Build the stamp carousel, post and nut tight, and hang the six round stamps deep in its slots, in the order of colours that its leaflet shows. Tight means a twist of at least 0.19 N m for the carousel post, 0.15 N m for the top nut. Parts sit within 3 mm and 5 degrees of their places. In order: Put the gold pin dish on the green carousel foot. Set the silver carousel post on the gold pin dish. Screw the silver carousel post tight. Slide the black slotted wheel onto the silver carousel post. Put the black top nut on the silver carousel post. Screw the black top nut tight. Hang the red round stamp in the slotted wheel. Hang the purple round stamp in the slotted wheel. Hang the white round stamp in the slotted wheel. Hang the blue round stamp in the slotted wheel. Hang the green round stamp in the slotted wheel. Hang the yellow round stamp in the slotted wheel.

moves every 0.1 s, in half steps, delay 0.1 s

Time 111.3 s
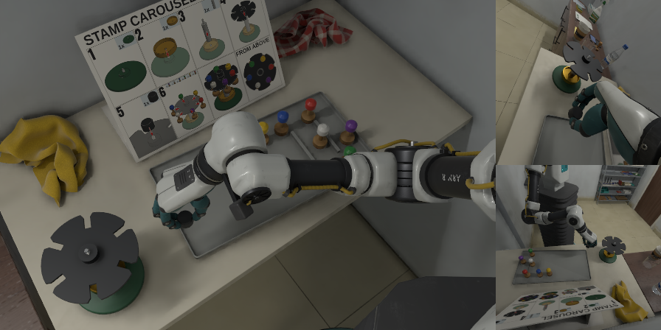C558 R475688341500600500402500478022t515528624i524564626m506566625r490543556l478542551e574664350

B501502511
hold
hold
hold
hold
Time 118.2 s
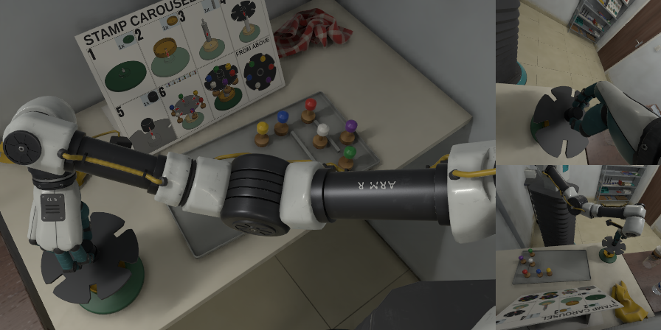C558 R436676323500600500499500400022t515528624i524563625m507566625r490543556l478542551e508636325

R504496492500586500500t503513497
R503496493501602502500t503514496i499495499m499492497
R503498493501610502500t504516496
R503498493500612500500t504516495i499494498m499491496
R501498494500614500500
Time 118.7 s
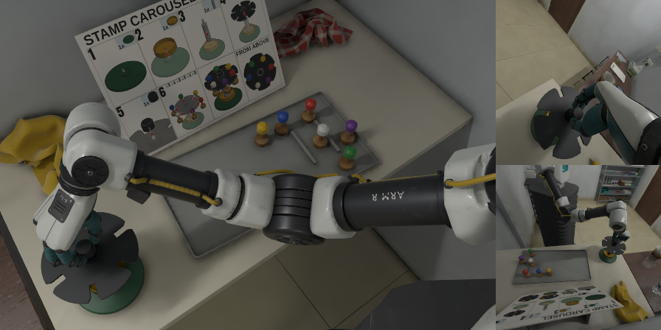C558 R436676322500600501432501427021t514528624i524563625m506566625r490543556l478542551e524654326

R502498496500614500500
R502498496501614502500
R502498496503614501500
R501498497502614499500
R501498497503614498500
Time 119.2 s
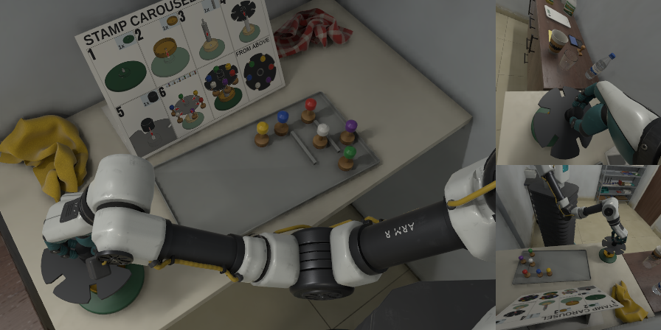C558 R436676322499600499401499515020t515530623i524564625m506566625r490543556l478542551e530663307

R501498497503612498500
R502498499503612498500t501514496m500490497
R502496499502614499500
R502496499501614497500
R503496498501612497500
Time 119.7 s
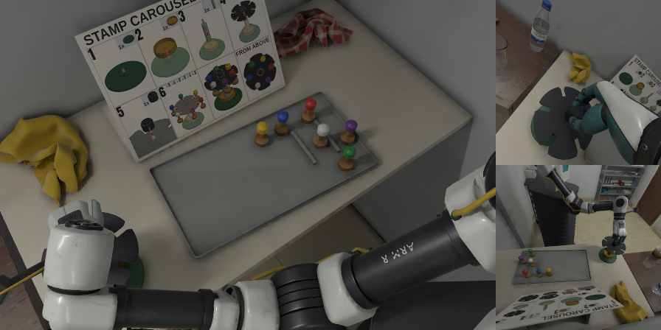C558 R435677322499600500449500586020t516529624i524564625m506566625r490543556l478542551e521655292

R506496498502606499500
R506496498502596499500
R506494498499580498500
R505488497499548498500
R505484497t499514496
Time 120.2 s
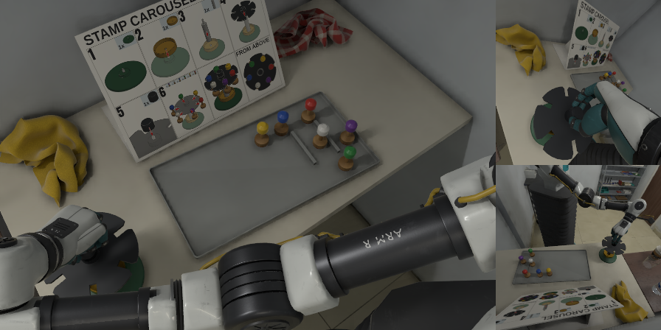C558 R435677323500600501540500591021t517529624i524564625m506566625r490543556l478542551e505635293

hold
hold
R506486494500488500500t499514496m500492496
R506486494500474500500t499506499i499497500m500496499
R504488492500444500500t500499500i500501500m500501500
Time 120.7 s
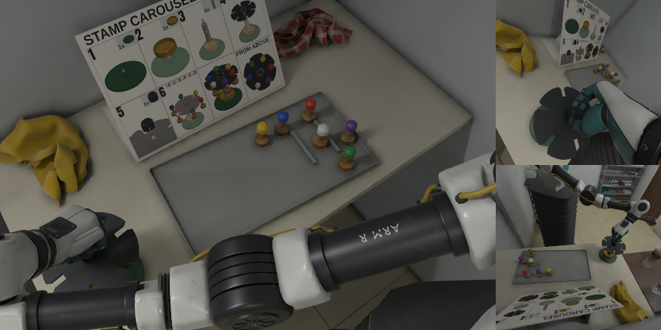C558 R435676323501600500546500589021t517529624i524564625m506566625r490543556l478542551e504633293

R504490492498418501500t499498500i500502500m500503500
R504492492500398500500t499496499i500503499m500504499
R502494496501390502500t499492500i500507499m500508499r500498502l500499501
R501498497501386502500t499493500i499506499m500507499r500498506l501498505
R502500499501384502500i499505500m500504500r500500505l500499504
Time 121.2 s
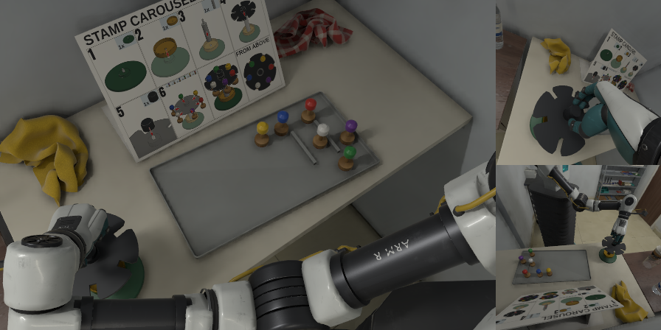C558 R436675322500600499489501599030t517525624i524570626m506570625r490543556l478542551e517651291

R503498501501386502500i500501500r500500503l501498504
R504498502501384502500t499499500m500499500r500500502l501498503
R503498501501384502500i500499500m500499500r500500502l501499503
R502498499501386502500r500500502
R502496499500386500500r500500502
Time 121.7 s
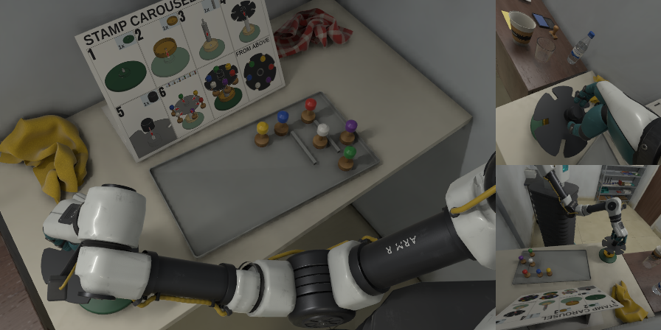C558 R436676322501600500411501545041t515519624i524575625m506575625r490541562l479538557e529662302

R502496499497386499500r500500502l500500502
R502496499497384499500
R503496498498384501500r500499501
R503498498498384501500r500499501
R502498499497388499500
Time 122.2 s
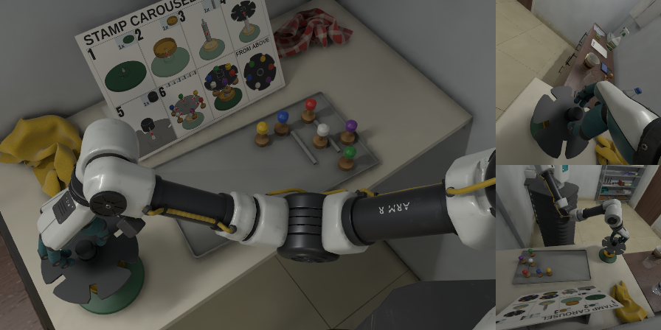C558 R436677322500600501419501441041t515519624i524575625m506575625r490541565l479539560e526657324

R502496499497394499500
R502496499497404499500
R503496498500418500500
R504496499500448500500
R504494499500478500500
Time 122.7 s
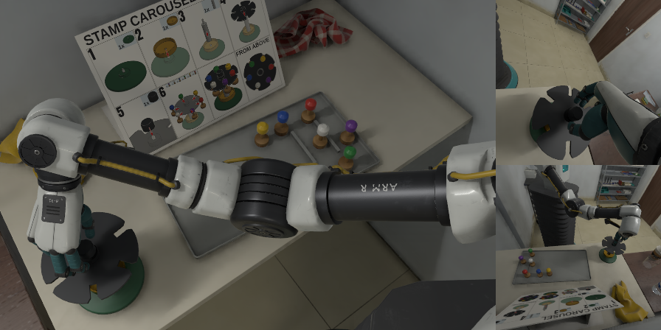C558 R435677323500600500487500401041t515519624i524575625m506575625r490540566l479539560e509638325

hold
hold
hold
R501496497500502500500t500511500i500489500m500489500
hold
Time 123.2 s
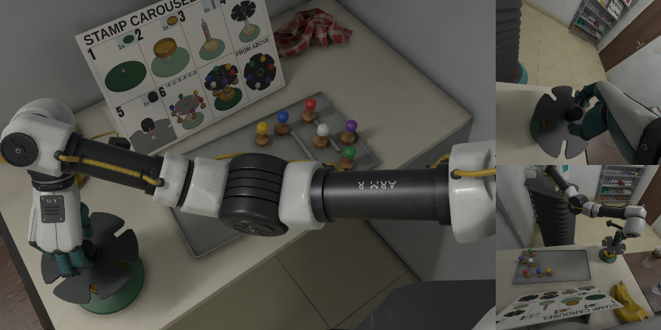C558 R436677323500600500503500400041t515519624i524575625m506575625r490540566l479539560e506634324

R503496498500504500500t500510500i500489500m500489500
R503496498500506500500t500501500i500501500m500501500
R504498499500510500500t501507498i499499499m500499498r500500498l500501498
R504498499500518500500t502515496i499495498m500495497r500500497l501500497
R503496498501544502500t502516495i499493498m500493497r500500497l501501497
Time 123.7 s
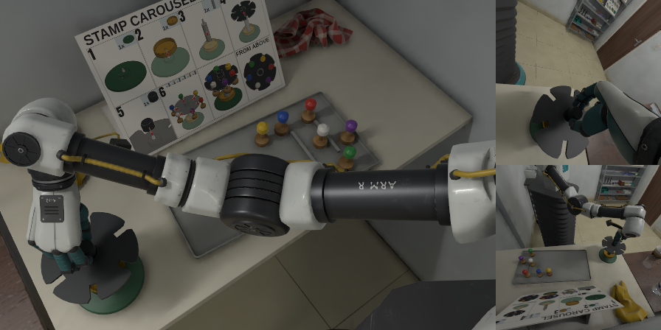C558 R436677323500600500499500400025t515527624i524566625m506566625r490540566l478539559e507636324

R504496495501572502500t502517495i499491497m500491497r500500497l501501497
R504496495500592500500r500500497
R504496495500604500500i499491498r500500497l500500498
R502496496500612500500t504516495r500500497l500500498
R502498496500616500500l500500498
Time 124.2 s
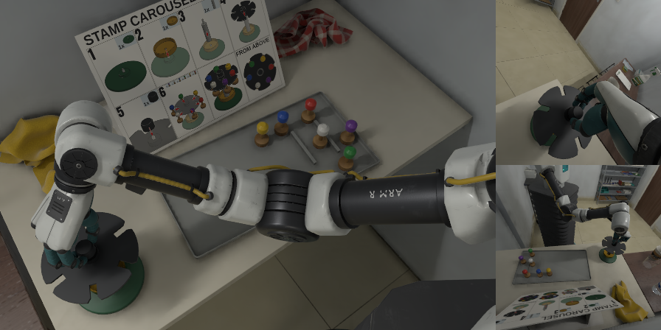C558 R436677323500600500441501419021t513529624i524565625m506566624r490540561l479540555e521652327

R502498496500616500500r500501497l500501498
R502498496501616502500
R502498496503614501500
R502498496502616499500r500501499l500501499
R502498496502616499500
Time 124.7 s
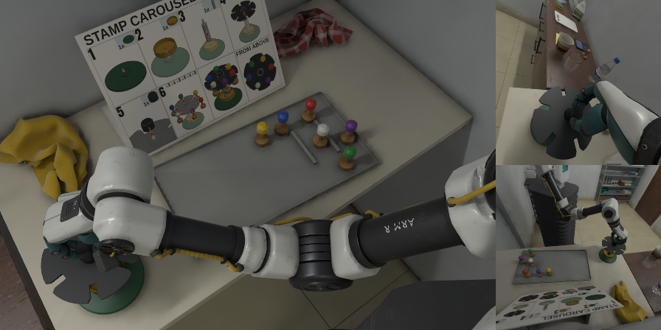C558 R436677323500600499400500506021t514529624i524565625m506566625r490541557l478541552e530663310

R502498496502616499500
R502498496503616498500i498491497r499501499l500500499
R502498496502614496500
R501498494502614496500
R499498496501616497500
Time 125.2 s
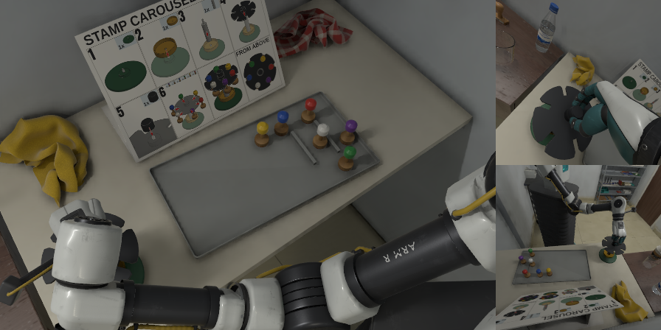C558 R436677323499600499451500587021t515529624i525565625m506565624r490542556l478542551e523657293

R501498497502610499500
R501498497502598499500
R502496496501588497500
R503496498499560498500
Rt504515496r500501500
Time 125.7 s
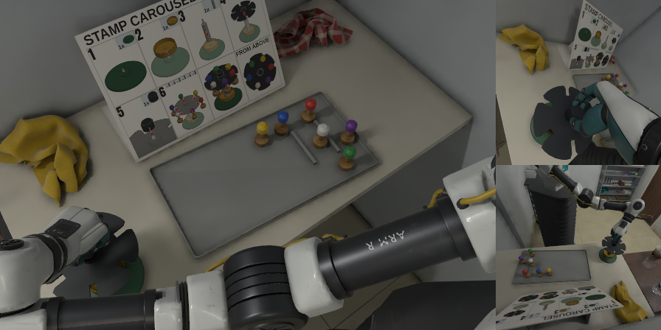C558 R435677323499600501537500593021t515529623i524565625m506565624r490542556l478542551e506636293

R503496498500506500500
hold
R502496496
R502496496499496498500t502510498i499494499m500495499
R502496496499486498500t500502500i500499500m500499500
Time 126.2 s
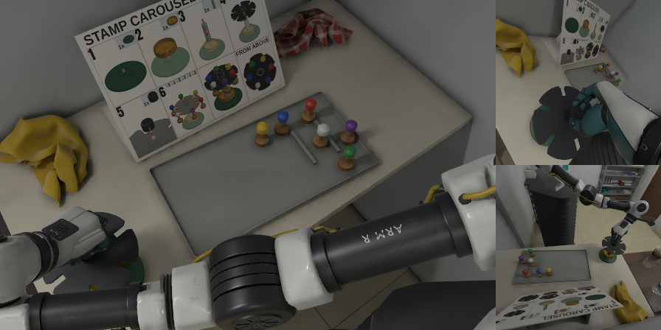C558 R435677323500600501548500588021t516529624i524565625m506565624r490543556l478542551e503632293

R502496499500466500500t500498500i500502500m500502500
R502496499500438500500t499496500i500503500m500504500
R503496498500416500500t499492500i500508500m500508500r500499501l500499501
R505496497500402500500t499492500i499507500m500508500r500500503
R505498497501392502500m500505500r500499504l500499504
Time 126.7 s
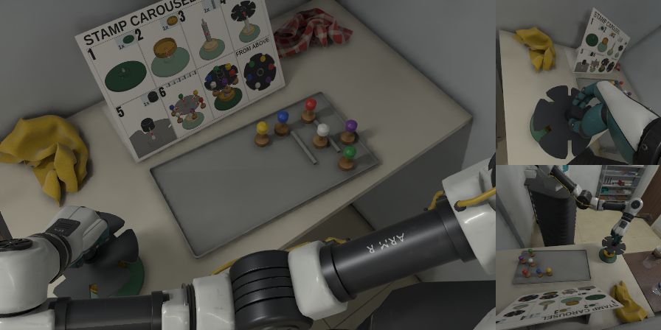C558 R435677322500600500511500599030t516524624i525570625m506570625r490543556l478541551e511644292

R503498498501386502500r500497504l501499503
R504498499501386502500i500501500r500498506l501499506
R503496501500388500500r500500504
R503496498500386500500r500501503l501499504
R502496499500386500500r500500502l500500502
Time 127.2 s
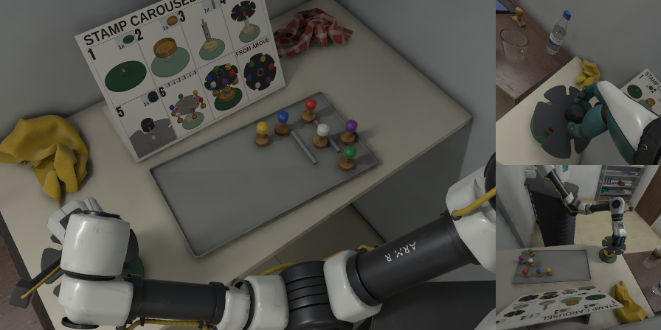C558 R436677322500600500425501566041t515519624i524575625m506575625r490540564l478539557e527660296

R503496498500384500500
R502496499500386500500l500500501
R503496498498386501500r500500501
R502496499497386499500
R503496501497386499500
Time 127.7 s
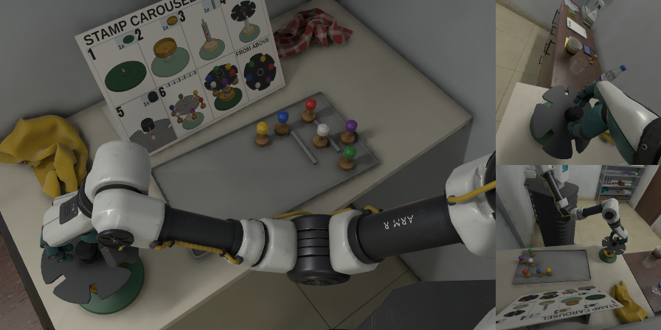C558 R436677323500600501401500483041t515519624i524575625m506575625r490540566l478539560e529661317

R503496501499386498500
R503496501499386498500
R502494499499396498500
R502494499497406499500
R503494498497422499500
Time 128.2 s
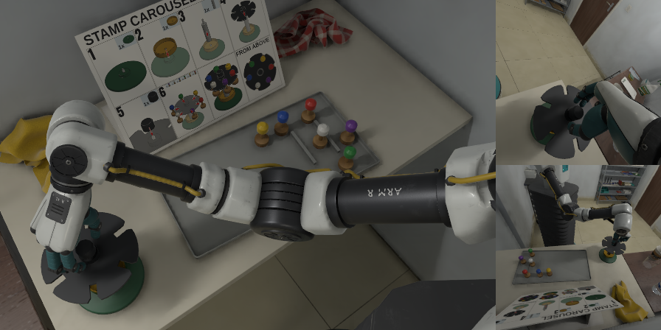C558 R436678323500600501467501406041t515519624i524575625m506575625r490540566l478539560e515646327

R505494497499454498500
hold
hold
hold
R502496499t500502500i500498500m501498500
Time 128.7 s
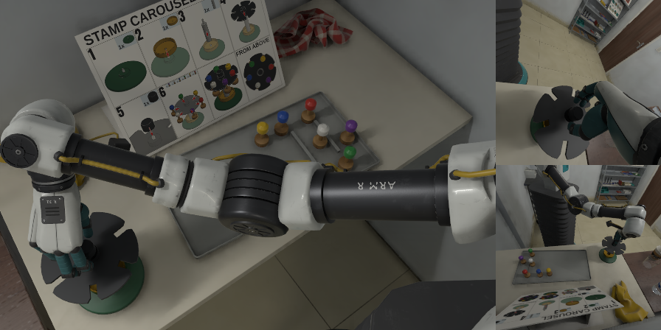C558 R436677323500600500503500400041t515519624i524575625m506575625r490540566l478539560e507635324

R500496500500502500500t500511500i500488500m501489500
R500496500500504500500t500511500m500489500
R502496499500506500500t500510500i500494500m500490500
R503496498501508502500t500498500m499500500
R503496498501518502500t501505499i499496499m500498499r500500499l501500499
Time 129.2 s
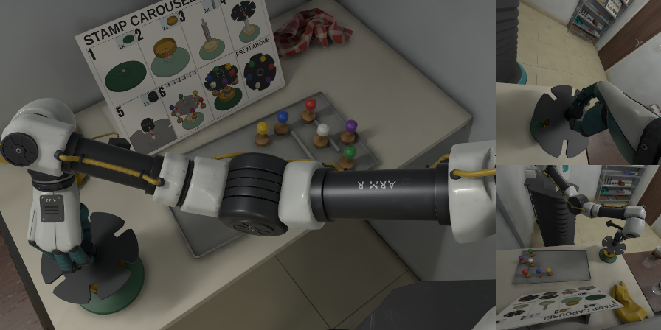C558 R435677323501600500500500400024t515527625i524565626m506566626r490540566l478539560e507635324

R503496498500544500500t501513496i499492498m500494497r500500497l501500497
R503496498500570500500t502518494i498491497m500491496
R503496498500590500500t501511497i499494498m500495498r500500497l501500497
R503496498501602502500m499494498r500500497l501500497
R503496498501612502500t502511497
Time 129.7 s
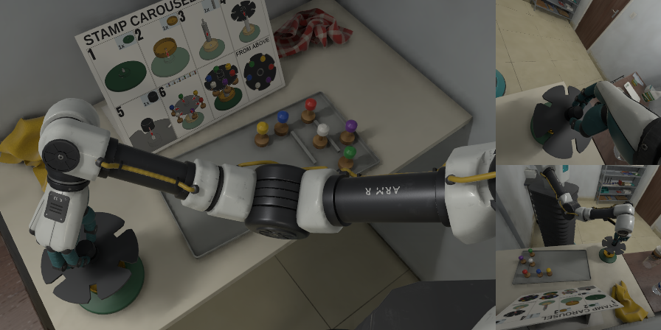C558 R436677323501600501458501409022t514528624i524564625m507566625r490540563l479539557e517648327

R502496496500614500500t502513497i499493498m499493497r500500497l500500498
R502496496498614501500t502514496i498492498m500492497l500500498
R502496496500614500500t502515496i498491498m500491497r500501497l500500498
R502496496502614499500t502517496i498490498m500490497l500501498
R501496497502614499500i499490497r500501498
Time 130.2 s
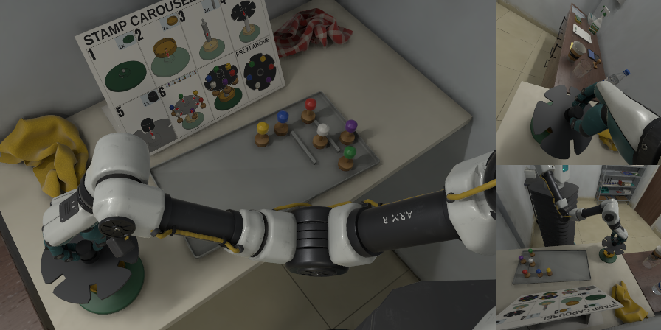C558 R436677323500600499401500484021t515529624i524564625m506566625r490540559l479539553e530662315

R502498499502616499500l500501499
R502498499502616499500
R503498498503616498500i498491497r499501499l500501499
R502498499503614498500
R502498499502614499500
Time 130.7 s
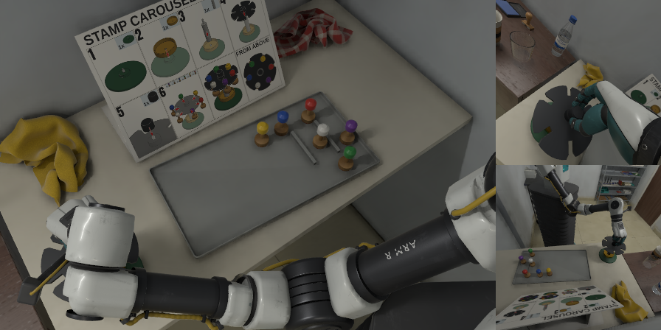C558 R435677323500600499433501574021t515528624i525563625m506565625r490541557l478541551e526659295

R503496498502614499500
R503496498502612499500
R502496496500600500500
R502496496501588502500
R503496498501562502500
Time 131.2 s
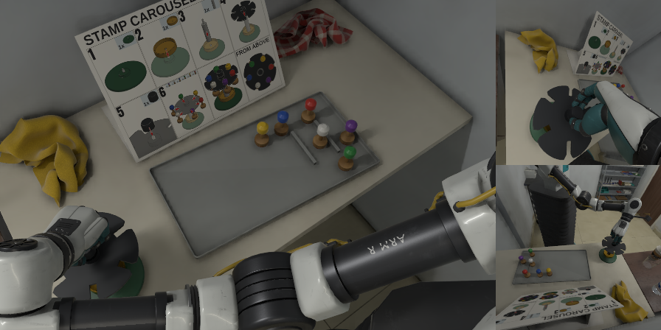C558 R435677323500600500522500598021t514528624i524563625m506565625r490542556l478541551e509641292

R505496497500530500500t503516495r500501499l500501500
Rt502511496i498494498m500493497
Rt502512496
R502496496t501514496i498492498m499492497
R502496496t501516496i499491498
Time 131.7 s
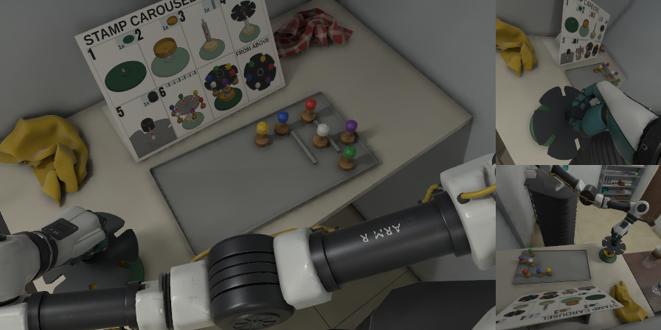C558 R435677323500600500548500588021t515528624i524564625m507565625r490543556l478542551e503632293

Rt501517495m499491496
R502496496500496500500t501511497i499494498m500494498
R503496498500486500500t500502499i499499499m500499499
R502496496500468500500t500498500i499502500m500502500
R502498496498438501500t500496500i500504500m500504500
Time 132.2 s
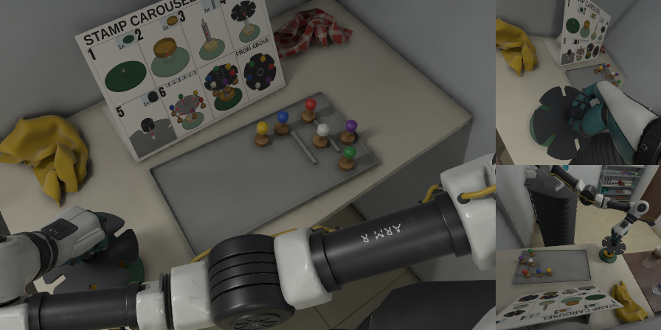C558 R435677323501600500545499589022t516528624i524564625m506565625r490543556l478542551e504633293

R502498496498412501500t499494500i500508500m500507500r500500501l500500501
R503498498501398502500t499492500i500510499m501509500r500498504l501498503
R502496499503390501500t499495500m501506500r500499503l501497504
R503496501503386501500i500502500r500498506l500499503
R503496501500386500500l500500502
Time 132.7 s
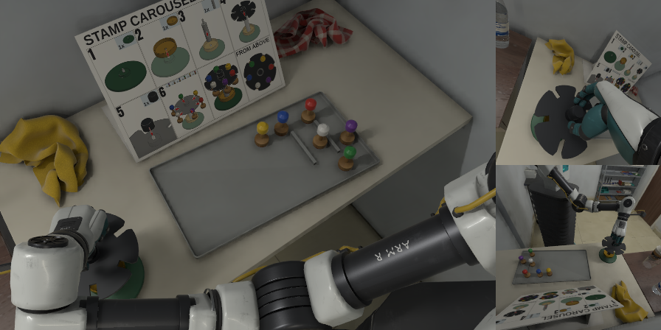C558 R435678322500600499484501599039t515520624i524574625m506574625r490541558l478541553e518652292

R504496499500388500500r500500504l500500502
R503496498500388500500m500499500r500500502
R502496496500386500500r500500502l501500502
R502496496500386500500r500500502
R503496498498384501500l500500502
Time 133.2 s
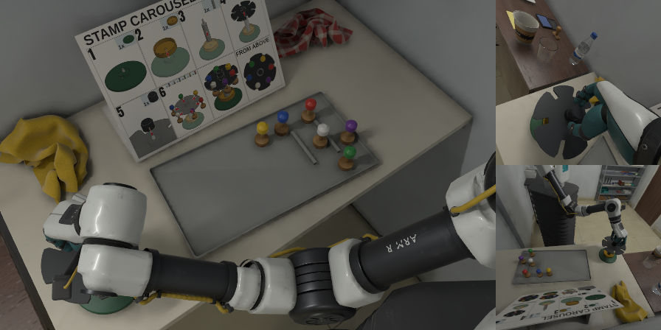C558 R436677323501600500409501541041t515519624i524575625m507575625r490540564l478540557e529662303

R504498499498384501500
R503498501497384499500l500500501
R503496501499386498500
R503494501499386498500
R502494499497388499500l501499501
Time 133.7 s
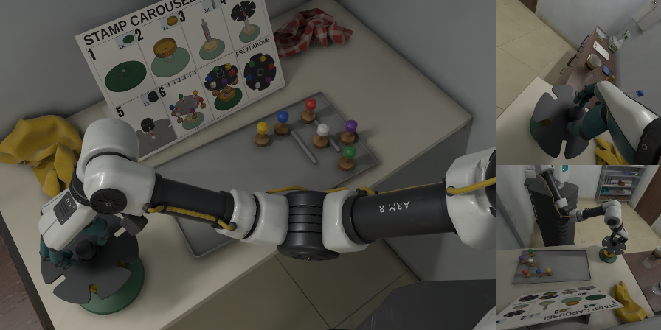C558 R436678323500600502422501438041t515519624i524575625m507574625r490541566l478540559e526657324

R502494499496398498500
R502494499498410497500
R502494499499424498500
R503494498500452500500
R504494499500480500500
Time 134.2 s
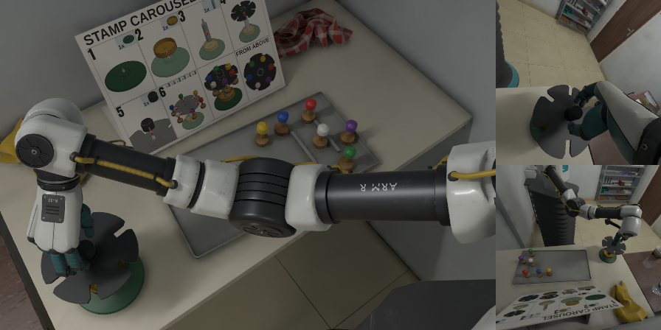C558 R435678323500600500494500400041t515519624i524575625m507574625r490540566l479539560e508637325

hold
hold
hold
Rt500511500i500488500m500488500
R502498496
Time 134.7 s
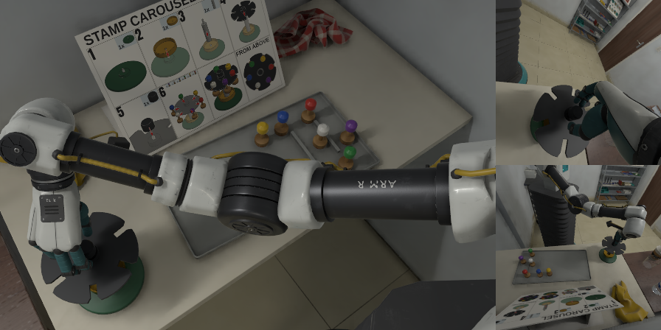C558 R435677323500600500503500400041t515519624i524575625m507574625r490540566l479539560e506634324

R504498495500502500500t500511500i500489500m500492500
R503496498500506500500t500499500i500500499m499501499
R504496499500510500500t501505499i499497499m499496499r500500499l500500499
R504498499501518502500t502512496i498494498m499493497r500500497l500500497
R503498498501546502500t502518495i498490498m500490497l501500497
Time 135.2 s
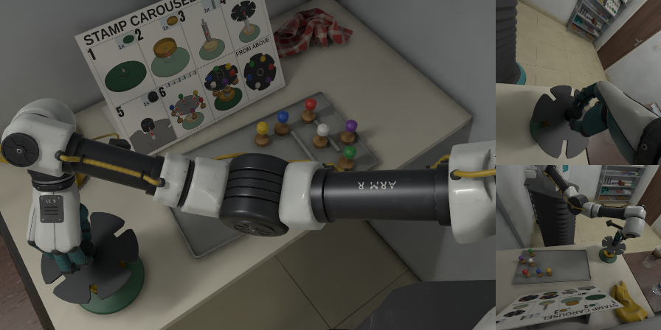C558 R435677323500600500499500400025t515527624i524566625m506566625r490540566l479539560e507635324

R503496498500572500500i499490497r500500497
R504496499500592500500i499489497m500491497r500500497l501501497
R506498498500604500500
R505498497501612502500i498490497r500500497l500500498
R505498497501614502500t504516495r500501497l500500498
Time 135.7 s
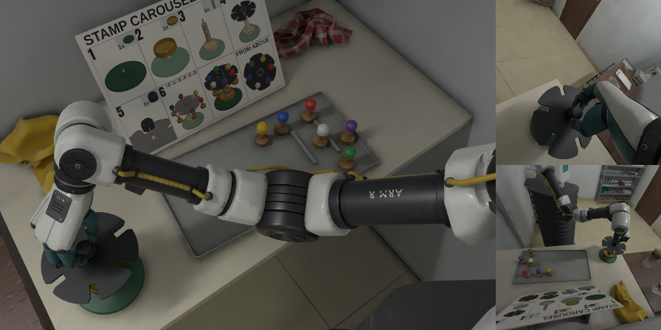C558 R435677323501600500449501414021t514528624i525565625m506565625r490540561l479540555e521652327

R504498495500616500500
R502498496500616500500
R502496496502616499500r500501498l500501498
R504496495502616499500
R504498495502616499500
